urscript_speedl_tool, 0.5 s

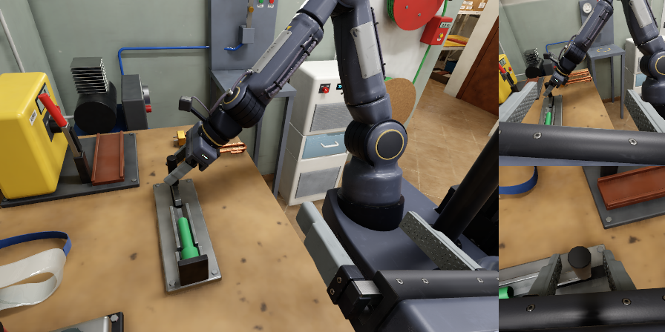R -149 409 522, -70 71 -11, -16 0 99, 51. L 121 191 182, -22 11 97, 95 23 19, 110. Camera 492, 4 59 81, 100 -7 0

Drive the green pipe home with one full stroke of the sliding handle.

speedl(in_tool([0.024, 0.001, -0.153, 0.00, -0.01, 0.00]), a=5) # right
rq_move(65) # right
speedl(in_tool([0.000, 0.000, 0.000, 0.00, 0.00, 0.00]), a=5) # left
rq_move(0) # left
